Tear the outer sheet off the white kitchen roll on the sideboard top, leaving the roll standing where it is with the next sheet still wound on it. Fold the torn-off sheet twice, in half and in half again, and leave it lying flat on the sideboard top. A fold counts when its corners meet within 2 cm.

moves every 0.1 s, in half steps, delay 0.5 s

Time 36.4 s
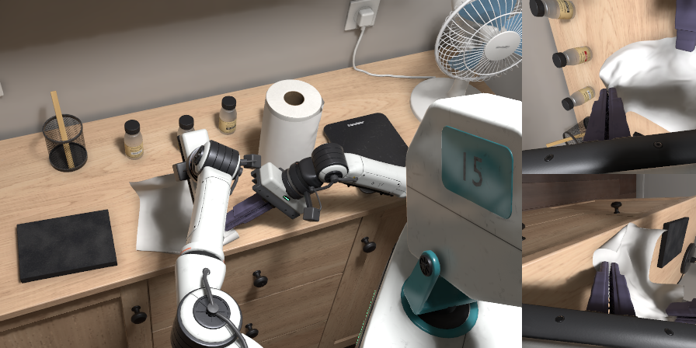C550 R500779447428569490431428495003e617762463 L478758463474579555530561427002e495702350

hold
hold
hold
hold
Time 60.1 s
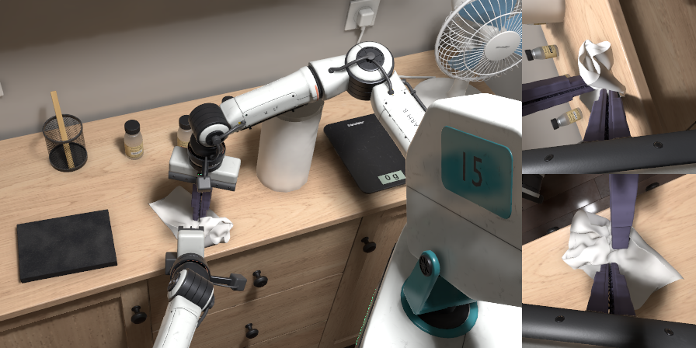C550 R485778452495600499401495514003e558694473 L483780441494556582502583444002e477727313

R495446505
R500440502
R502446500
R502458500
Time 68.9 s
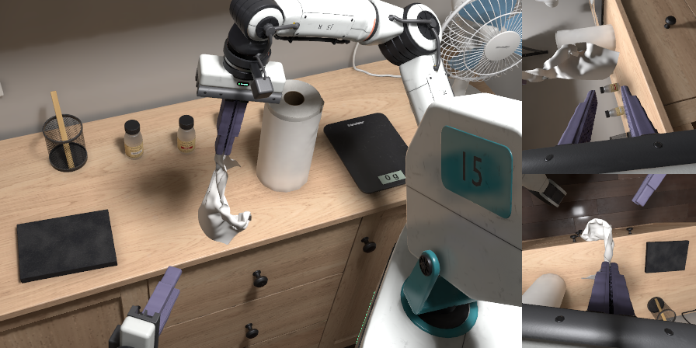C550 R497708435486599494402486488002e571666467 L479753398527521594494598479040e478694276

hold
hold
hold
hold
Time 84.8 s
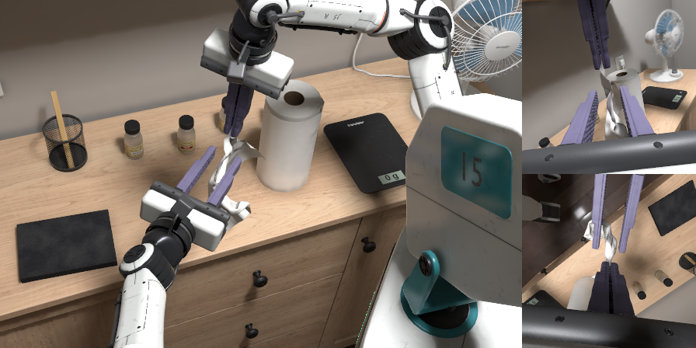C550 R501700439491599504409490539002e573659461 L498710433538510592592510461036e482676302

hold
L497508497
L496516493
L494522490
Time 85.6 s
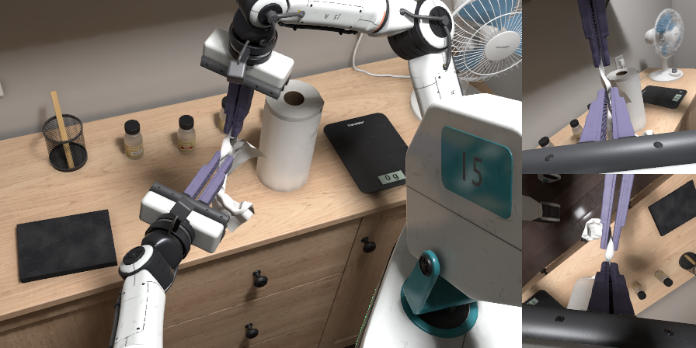C550 R501700439491599504409490539002e573659461 L498712433538510592592510461008e481678301

L494520492
hold
L500504498
hold
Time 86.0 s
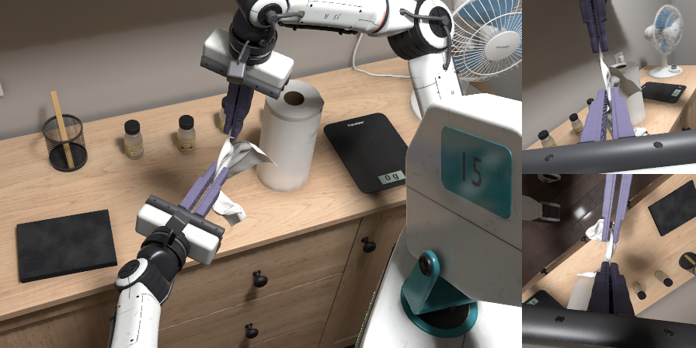C550 R501700439491599504409490539002e573659461 L496718431538510592592510461008e479681300

hold
hold
hold
hold
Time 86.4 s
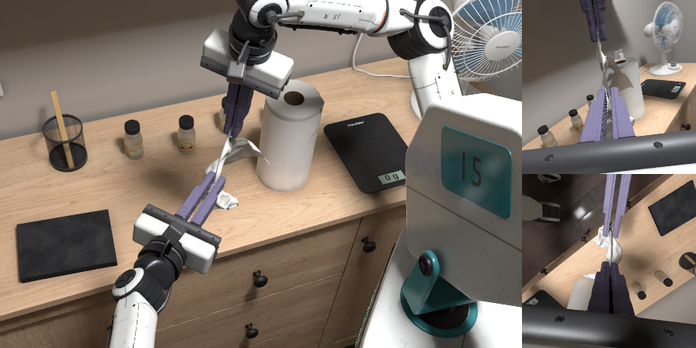C550 R501700439491600504409490539002e573659461 L495720429538510592592510461008e479683299

hold
hold
hold
hold
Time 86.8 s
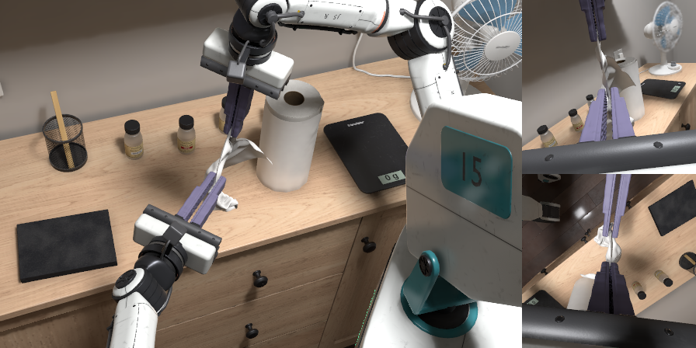C550 R501700439491599504409490539002e573659461 L496720429538510592592510461008e479683299

hold
hold
L499506504
L500514506
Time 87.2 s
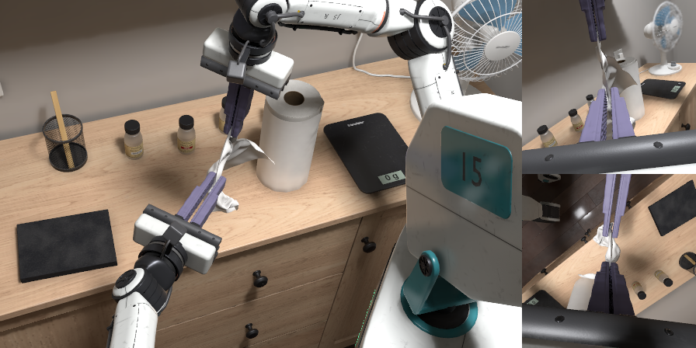C550 R501700439491599504409490539002e573659461 L496720429538510592592510461008e479683299

L502520507
L500522506
L499522506
L499522504
L500520502
L500518502
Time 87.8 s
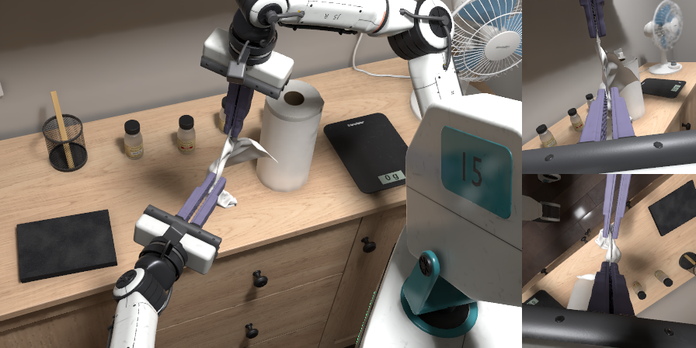C550 R501700439491599504409490539002e573659461 L496723431538510592592510461008e478685301

hold
L500504500
hold
hold
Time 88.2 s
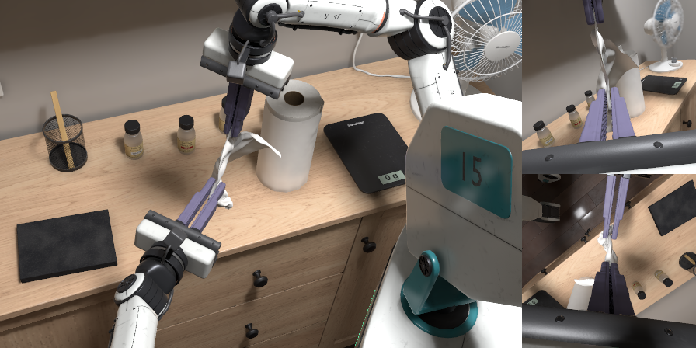C550 R501700439491599504409490539002e573659461 L496728431538510592592510461008e477688302

hold
hold
hold
hold
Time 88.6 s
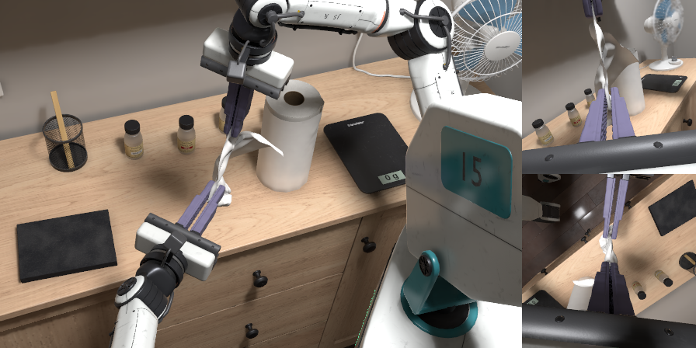C550 R501700439491599504409490539002e573659461 L496729432538510592592510461008e477689302

hold
hold
hold
hold
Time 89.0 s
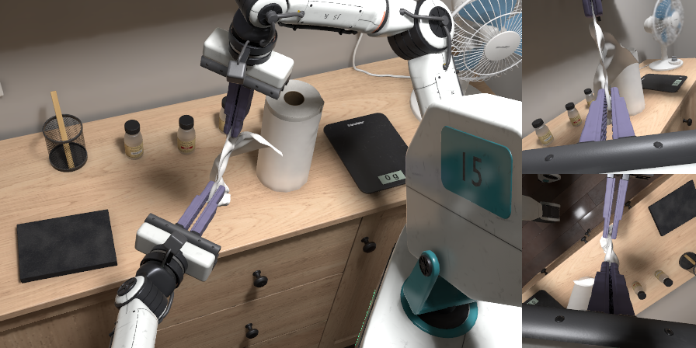C550 R501700439491599504409490539002e573659461 L496729432538510592592510461008e477689302

L498506501
L498514501
L500522502
L500524502
L500520502
L500518502
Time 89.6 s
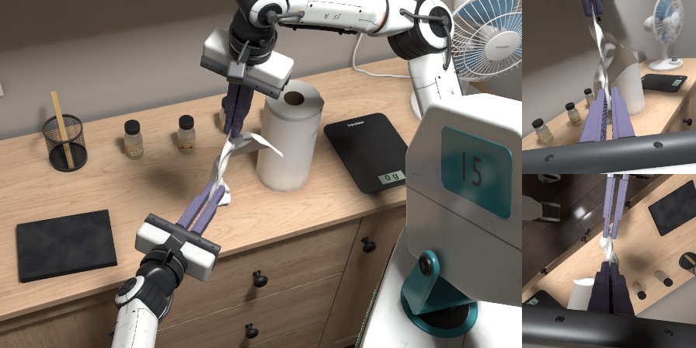C550 R501700439491599504409490539002e573659461 L495729432538510592592510461008e477689302

hold
hold
L498500500
hold
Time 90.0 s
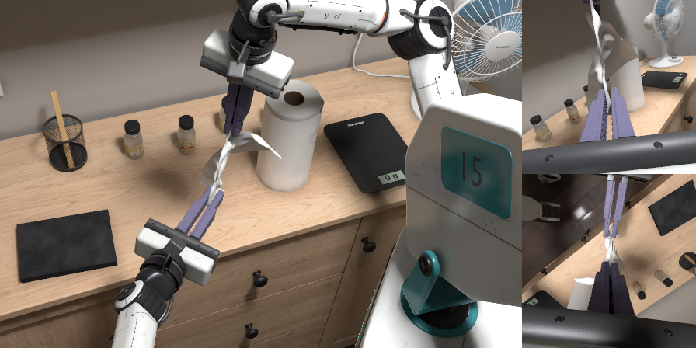C550 R501700439491599504409490539002e573659461 L495734432538510592592510461008e476693304

hold
hold
hold
hold
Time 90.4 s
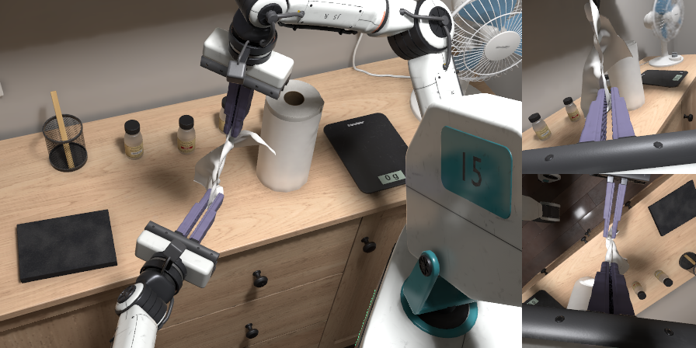C550 R501700439491599504409490539002e573659461 L495735432538510592592510461008e476694304

hold
hold
hold
hold
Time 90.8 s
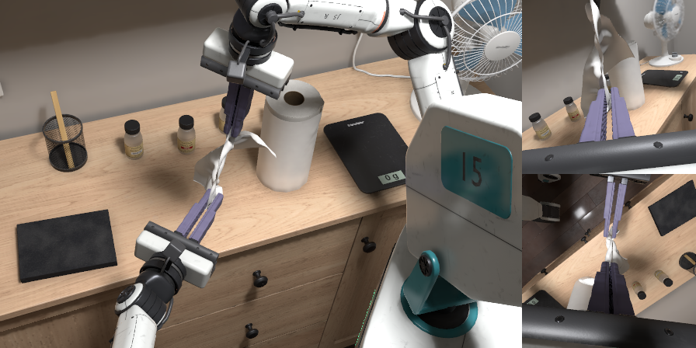C550 R501700439491599504409490539002e573659461 L495736432538510592592510461008e476694304

L500508502
L500514502
L500520502
L500520502
L500520502
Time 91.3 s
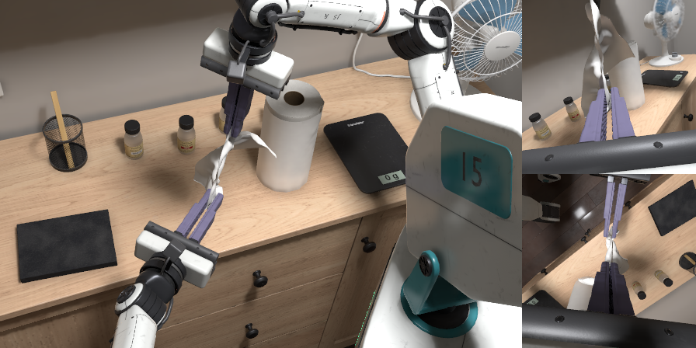C550 R501700439491599504409490539002e573659461 L495736432538510592592510461008e476694304

L498516501
L498510500
hold
hold
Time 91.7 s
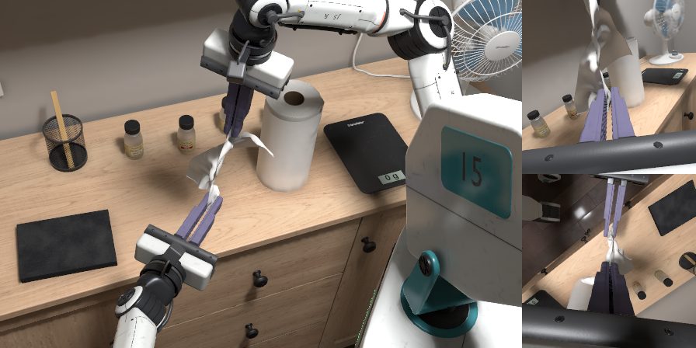C550 R501700439491599504409490539002e573659461 L495739433538510592592510461008e475696305

L500500500500500500495
hold
hold
hold
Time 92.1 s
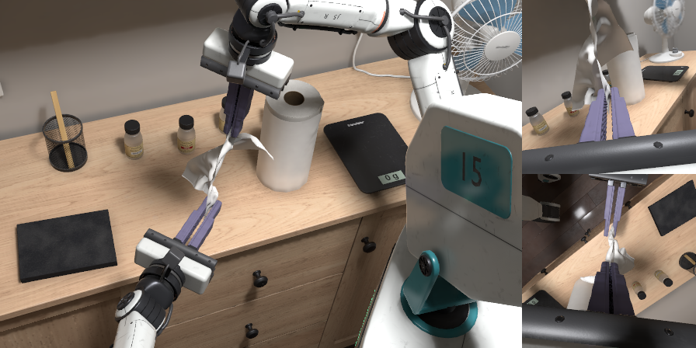C550 R501700439491599504409490539002e573659461 L495742433538510592592510461008e475698305

hold
hold
hold
hold
hold
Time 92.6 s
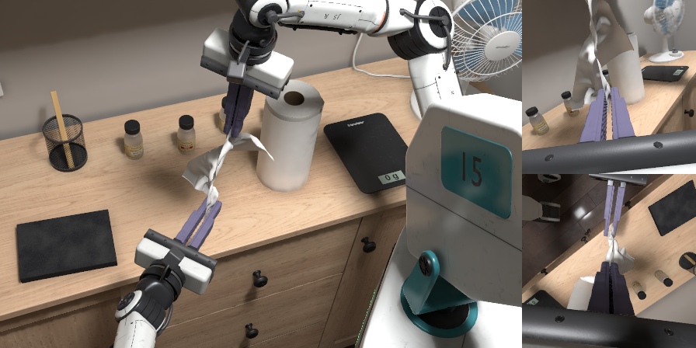C550 R501700439491599504409490539002e573659461 L495742433538510592592510461002e475698305

hold
hold
hold
R502502500500502502500 L497498495499498506500
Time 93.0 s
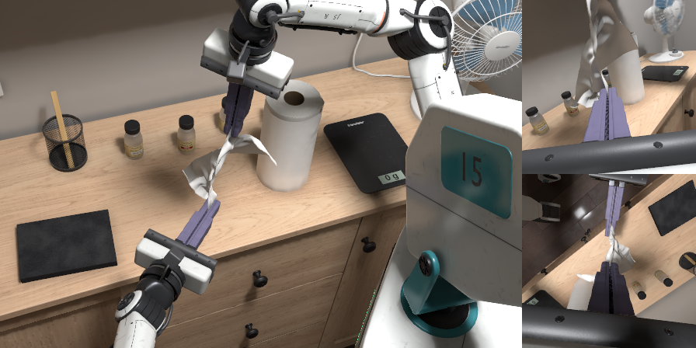C550 R501700439491599504409490539002e573659461 L495742433538510592592510461002e475698305

R506502500499504504500 L492494490495494513500
R513502499500508508500 L485490480492488523500
R515502498499510510500 L480486472490482531500
R517502498499510510500 L479484470487480534500
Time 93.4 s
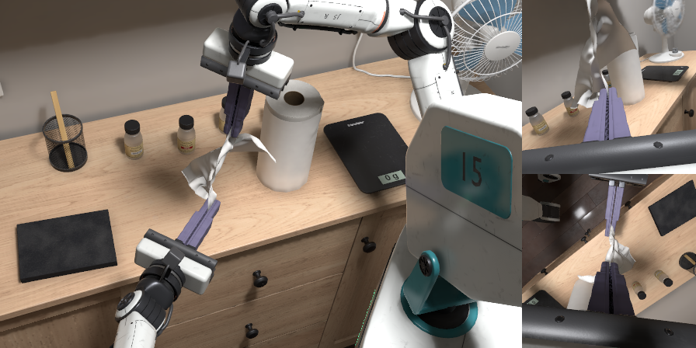C550 R501700439491599504409490539002e573659461 L495742433538510592592510461002e475698305

R515504498497510512500 L479486470487482534500
R516510496497512512500 L480488472487482534500
R516514496499512512500 L480488472487480534500
R514516495499512510500 L479488470487480536500
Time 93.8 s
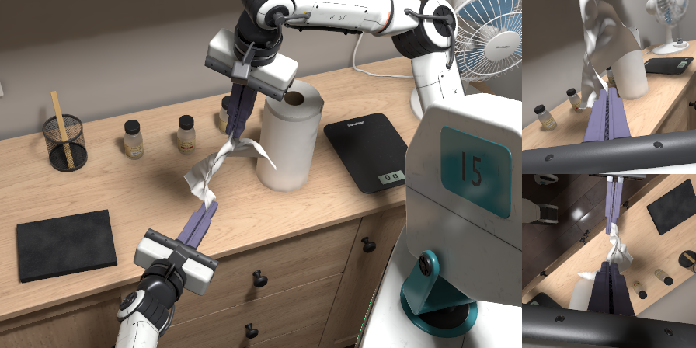C550 R502701439488599504410487542002e575659463 L493741430532517593592517465002e475694301

R514516495499512510500 L479486470487482536500e503504480
R514522495499512512500 L480486472483486533500
R514526495499510512500 L480486474480490530500
R512530493497510512500 L482490475473498524500
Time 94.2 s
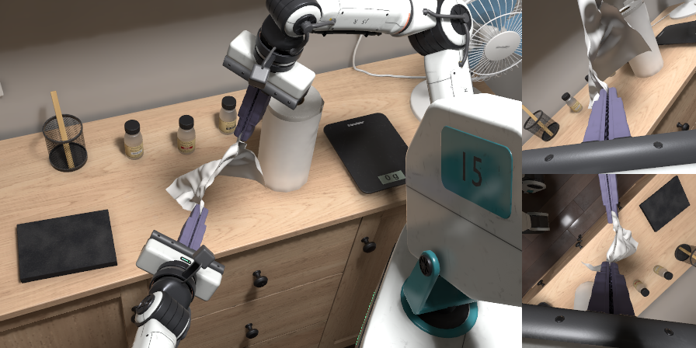C550 R506702438478597505416479551002e585661468 L488737423509533594588541477002e476697286

R510534492497512512500 L484490473468504521500
R510538492499512512500 L484490473464506520500
R509538490499512512500e525512508 L484490475464506520500
R507542489499512512500e521510507 L486490476464506520500
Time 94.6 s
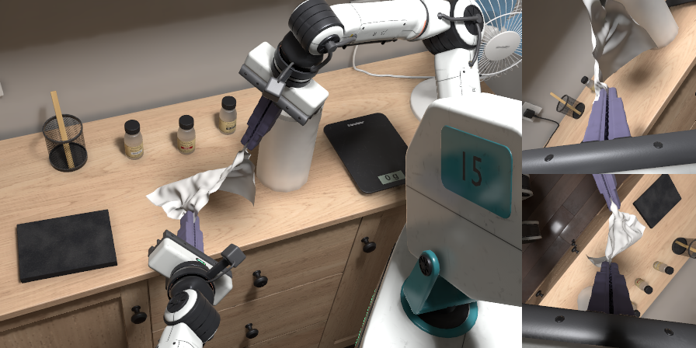C550 R508706437471596507422473557002e589663470 L484734417490541591579559482002e477695283

R507546489499512512500 L487492476462508519500
R505548489499512512500 L491494479462508519500
R503546488499512512500 L493496480465508518500
R503536488498510508500 L494494484474506514500
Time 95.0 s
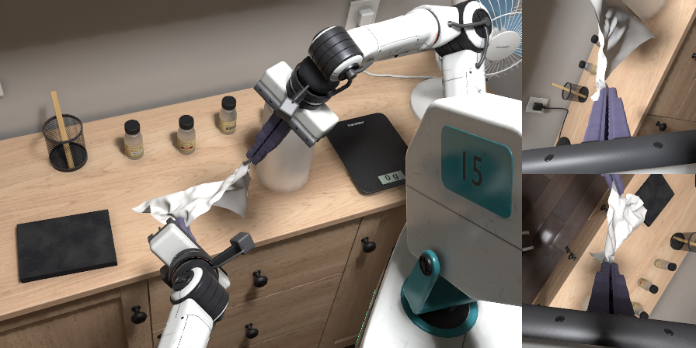C550 R511714435462592509431465564002e596668474 L480732411482560578566566464002e485671286

R504524493499506506500 L495496488483502510500
R501512496 L495498495490500506500
L498500500
R500500500
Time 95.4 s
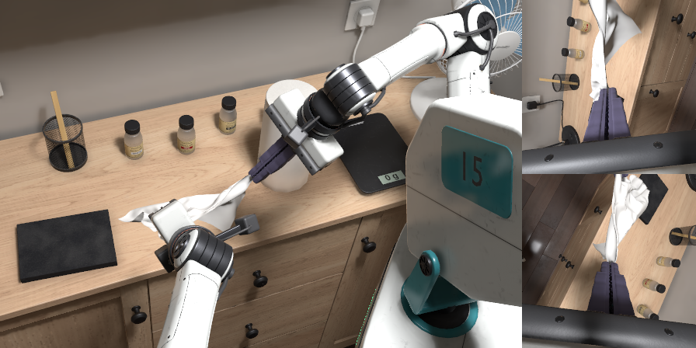C550 R512724433454588512441460570002e598670476 L477730406476576560554562443002e490663292

hold
hold
hold
hold
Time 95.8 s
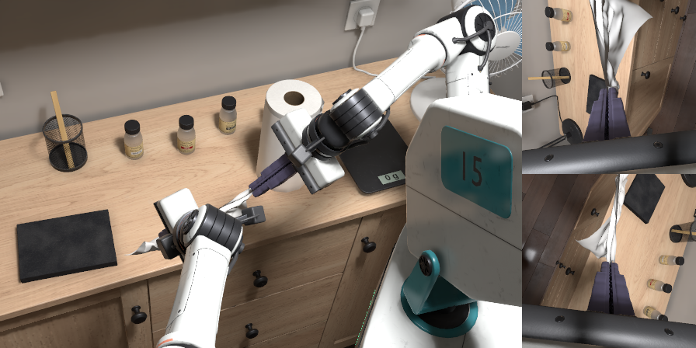C550 R513729431451586513445458573002e598671476 L476729404472581552549559435002e491661295

hold
hold
hold
hold
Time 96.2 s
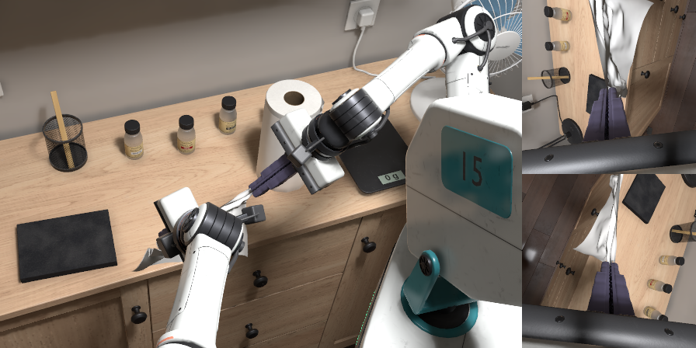C550 R513729431451586513445458573002e598671476 L476729404472581552549559435002e491661295

hold
hold
hold
R499504510502498500500 L503502505500498500500
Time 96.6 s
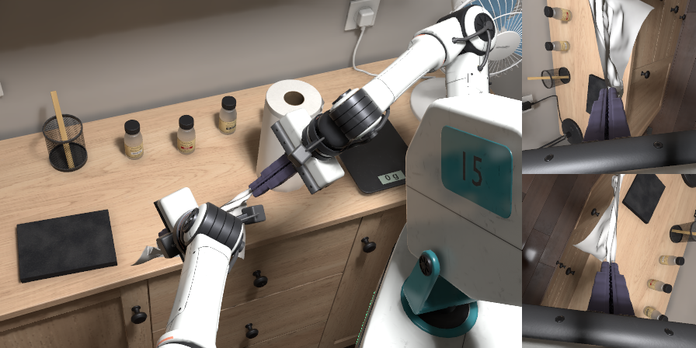C550 R513729431451586513445458573002e598671476 L476729404472581552549559435002e491661295

R498508522502496500500 L505508514500496500500
R499514537500494498500 L506512524500492500500
R496518547503490497500 L508518533500488500500
R493520552502490499500e524534512 L505520536500488500500
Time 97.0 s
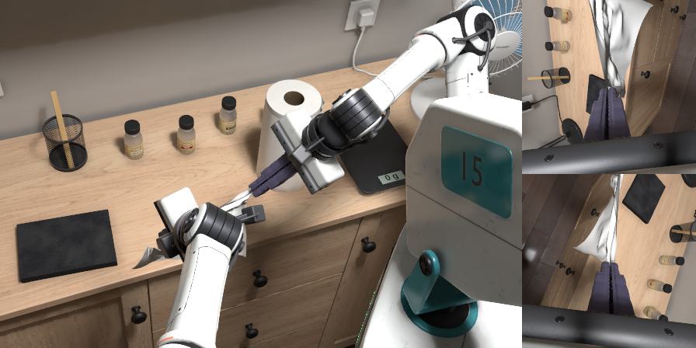C550 R513729431451586513445458573002e598671476 L476729404472581552549559435002e491661295

R489520551504490499500 L501520535500488502500
R480522545504492499500 L490520532501490502500
R471524540506494500500 L480524530502492500500
R463524538506496501500 L472526530502494500500
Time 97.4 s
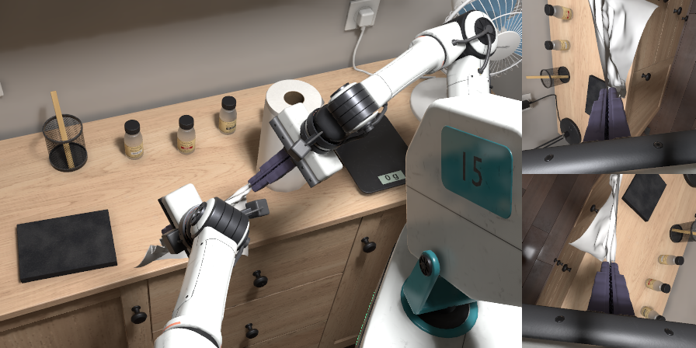C550 R512732438452587512441458569002e601678479 L478732409469581550553559438002e492660302

R462524536506498501500 L468526529501494502500
R462526536506498501500 L468524529503494503500e500514533
R462526536506496501500 L468524529503496503500e500514533
R463526534508498502500 L467526531503498503500
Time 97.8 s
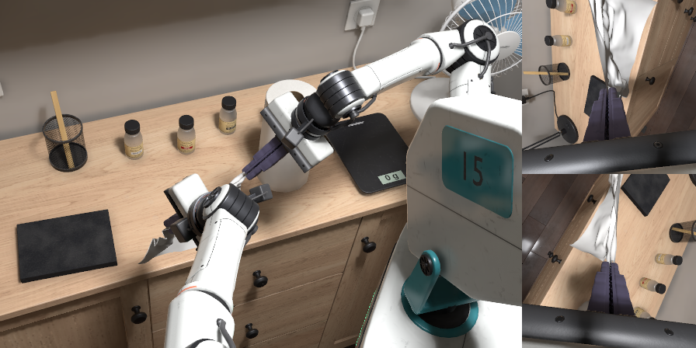C550 R508736448452587511436457564002e603683481 L476737416465580548557559443002e493661312

R464528534507500504500 L465530530503498503500
R465530532505500503500 L464530530503498503500
R467530531505500503500e482518506 L467528531503500503500
R473524524505500503500 L473522524503500503500
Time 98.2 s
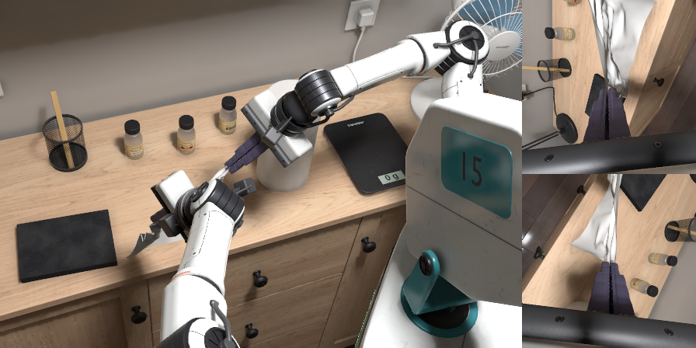C550 R500742456451586513435454560002e599684482 L469742423461579547558561446002e492664320

R482516516 L482516514501500502500
L492506506
R500502502502500500500
R500500500
